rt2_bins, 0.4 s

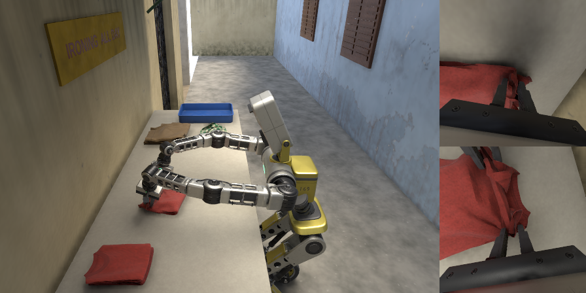R 652 -52 45, 29 21 -93, 95 -15 26, 22. L 662 89 45, 21 -26 -94, 95 -16 26, 22. Base. Camera 286 1227 923, 3 -89 -45, -100 -3 -1

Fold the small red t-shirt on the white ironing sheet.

0 149 124 131 123 100 128 203 149 124 131 124 99 128 194 128 128 128
